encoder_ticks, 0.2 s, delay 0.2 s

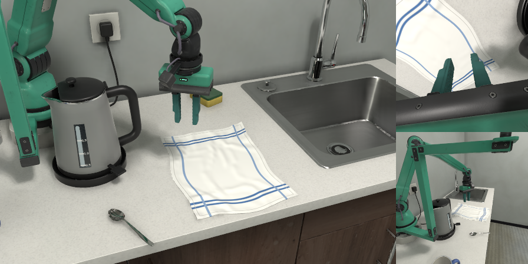R joints 43 20 102 59 78, 324 -307 156, 0 0 -100, -85 53 1, 30. Camera 62 -1109 653, 29 79 -54, 94 -34 0
2543,2274,3207,2715,2941,30

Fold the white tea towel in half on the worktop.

2601,2340,3143,2712,3331,30
